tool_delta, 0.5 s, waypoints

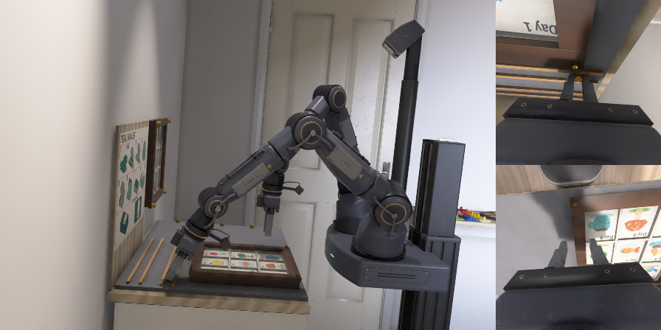R 95 393 1610, -3 100 0, 4 0 -100, 42. L -169 459 1314, -44 90 -1, 3 0 -100, 15. Base. Camera 1332, 1 11 99, 100 -8 0

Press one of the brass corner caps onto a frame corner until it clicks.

L480499450500500500485 B500500500
